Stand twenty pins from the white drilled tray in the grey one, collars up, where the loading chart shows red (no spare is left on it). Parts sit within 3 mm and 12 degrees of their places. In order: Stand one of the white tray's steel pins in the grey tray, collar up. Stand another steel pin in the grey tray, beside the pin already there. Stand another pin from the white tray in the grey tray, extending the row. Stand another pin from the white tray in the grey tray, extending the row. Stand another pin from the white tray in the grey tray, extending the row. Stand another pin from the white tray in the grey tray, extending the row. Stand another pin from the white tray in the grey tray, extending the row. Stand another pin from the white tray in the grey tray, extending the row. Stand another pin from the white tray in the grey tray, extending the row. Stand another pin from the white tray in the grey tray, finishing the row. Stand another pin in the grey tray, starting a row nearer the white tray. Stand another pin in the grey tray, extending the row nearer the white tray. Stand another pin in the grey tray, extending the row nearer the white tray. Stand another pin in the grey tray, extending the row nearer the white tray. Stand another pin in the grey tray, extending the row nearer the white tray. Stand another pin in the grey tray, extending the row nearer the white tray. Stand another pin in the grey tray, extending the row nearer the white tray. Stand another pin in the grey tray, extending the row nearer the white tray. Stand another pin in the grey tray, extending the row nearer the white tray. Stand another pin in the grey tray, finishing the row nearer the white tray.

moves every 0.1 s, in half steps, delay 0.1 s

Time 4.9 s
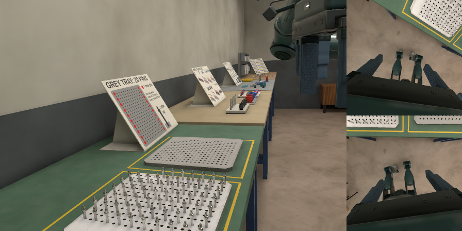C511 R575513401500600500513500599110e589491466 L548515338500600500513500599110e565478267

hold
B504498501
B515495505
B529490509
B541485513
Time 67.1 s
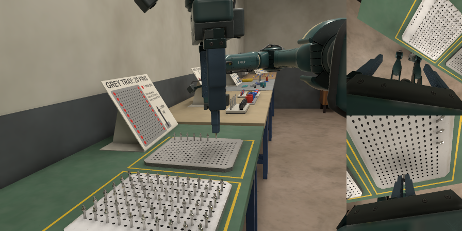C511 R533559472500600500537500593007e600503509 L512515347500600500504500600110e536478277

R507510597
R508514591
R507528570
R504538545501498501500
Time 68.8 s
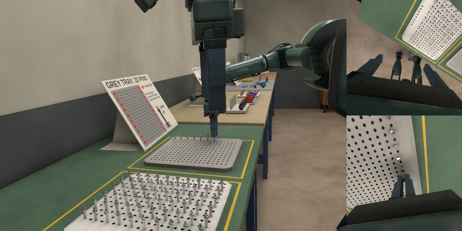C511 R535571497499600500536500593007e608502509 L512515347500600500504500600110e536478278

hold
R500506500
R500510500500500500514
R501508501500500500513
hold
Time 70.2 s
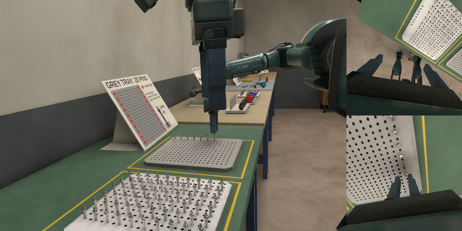C511 R535564494499600500536500593020e608502509 L512515347500600500504500600110e536478278

R489492415
R486498405
R486502399
R486502399e429504494 Le500500500
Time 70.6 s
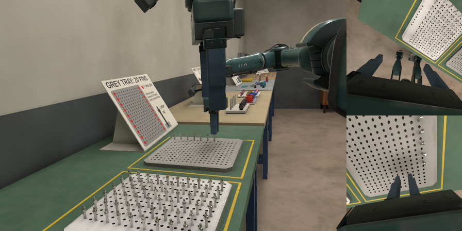C511 R532563475499600500536500593020e597504509 L512515347500600500504500600110e536478278

R487500398
R487500400
R489502402499502499500
R487498400
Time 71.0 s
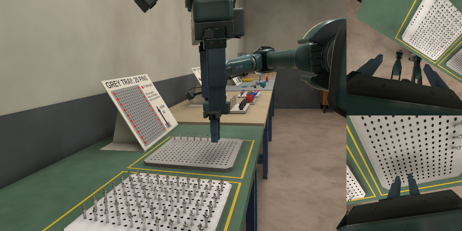C511 R529563452500600501536500593020e579505505 L512515347500600500504500600110e536478278

R487498398
R490502398e407504452
R489502399e408502441
R486500399e412502437
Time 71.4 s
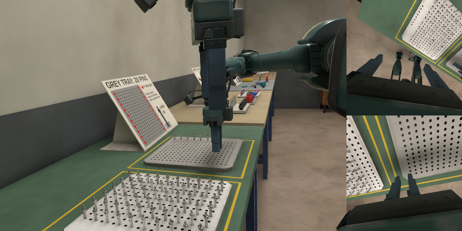C511 R527563429500600501537499593020e558506494 L512515347500600500504500600110e536477278

R486500399e417508427
R489500402e425506425
R490502412
R490506427
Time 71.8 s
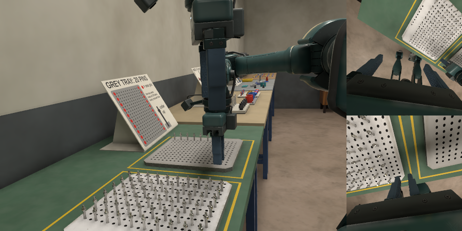C511 R524563407500600501537500593020e541507478 L512515347500600500504500600110e536478278

R494510452
R497512476
R499508493
R500506497
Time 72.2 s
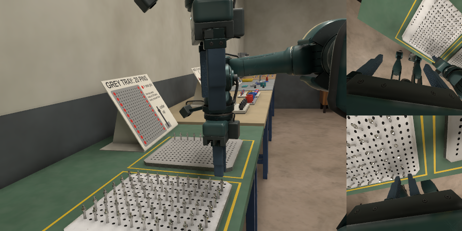C511 R523565398500600500537500593020e537508472 L512515347500600500504500600110e536478278

R500504500
hold
hold
hold
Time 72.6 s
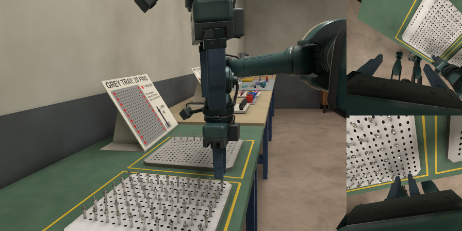C511 R523566398500600500537500593020e537509472 L512515347500600500504500600110e536478278

R501516499
R503530500500500500495
R501528501
R500518500
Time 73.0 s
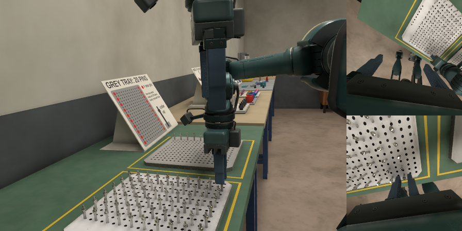C511 R523571398500600500537500593015e537511472 L512515347500600500504500600110e536478278

R499510499
hold
hold
R500500500500500500485
hold
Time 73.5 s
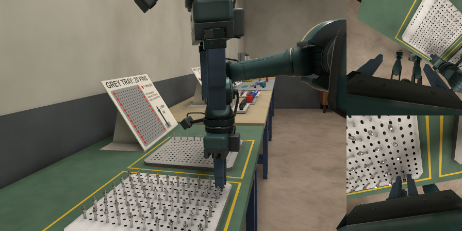C511 R523572398500600500537500593015e537512471 L512515347500600500504500600110e536478278

hold
hold
hold
hold
R501486499
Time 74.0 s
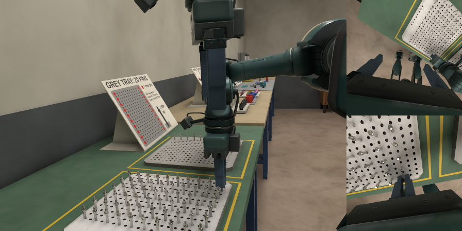C511 R523572398500600500537500593007e537512471 L512515347500600500504500600110e536478278

R501472499
R503458503
R502450511
R505456526
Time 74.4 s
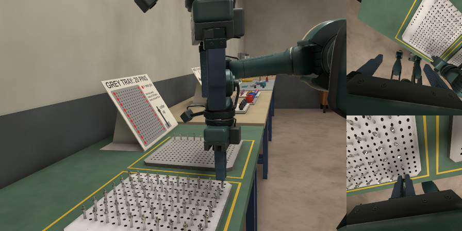C511 R524565398500600500537500593007e537508473 L512515347500600500504500600110e536478278

R509468546
R513480567
R516492586
R520498593
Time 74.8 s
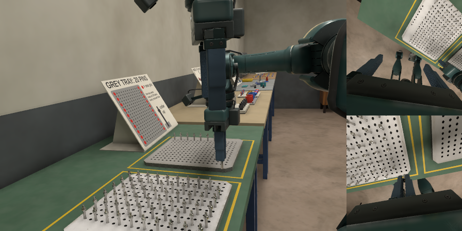C511 R526559410499600500537500593007e547505485 L512515347500600500504500600110e536478278

R521500597
R520498599
R517498598
R516498600e598490551
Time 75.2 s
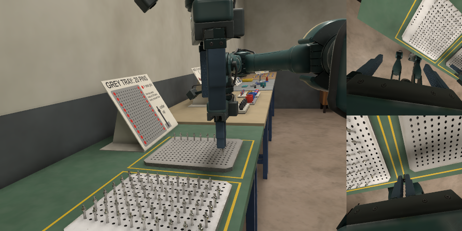C511 R530558432500600500537500593007e567505500 L512515347500600500504500600110e536478278

R517498598e597486541
R519500597
R518500600
R518502600
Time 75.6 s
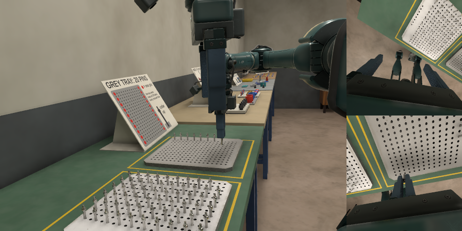C511 R534558454500600500537500593007e590503508 L512515347500600500504500600110e536478278

R517502601
R517504601
R519506597
R517510593
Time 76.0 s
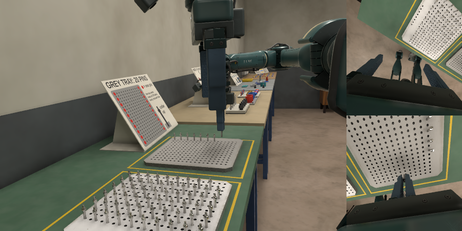C511 R538559477500600500537500593007e608502509 L512515347500600500504500600110e536478278

R515516584500498500500
R510530564
R505540541
R502534520503500500500
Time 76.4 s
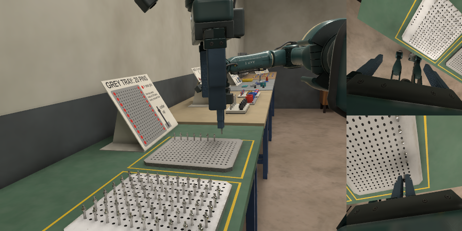C511 R541563492500600499536501593007e614501508 L512515347500600500504500600110e536478278

R500522506
R500514500
hold
R499502499
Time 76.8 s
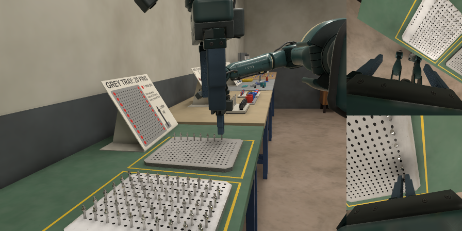C511 R541568495500600500536500593007e614501508 L512515347500600500504500600110e536478278

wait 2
R500500500
hold
R500502500
R500506500
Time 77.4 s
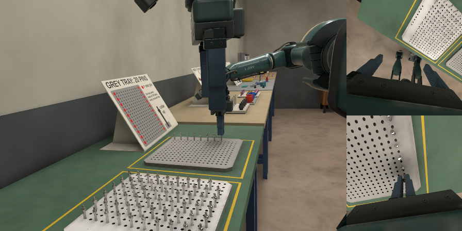C511 R541569495500600500536500593007e613501508 L512515347500600500504500600110e536478278

R500508500
R500508500
R501506499
R501504499
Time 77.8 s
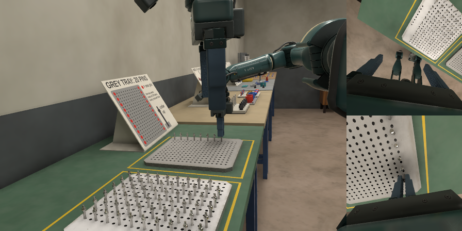C511 R541570494500600500536500593007e613501508 L512515347500600500504500600110e536478278

R500502500
hold
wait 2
R500504500
R500508500500500500514
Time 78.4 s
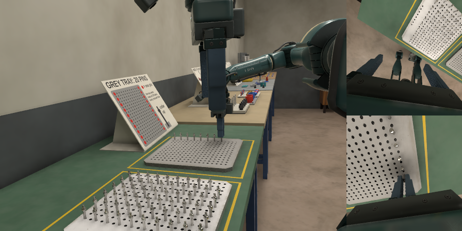C511 R541571494500600500536500593007e613501508 L512515347500600500504500600110e536478278

R500506500500500500513
R500502500
hold
hold
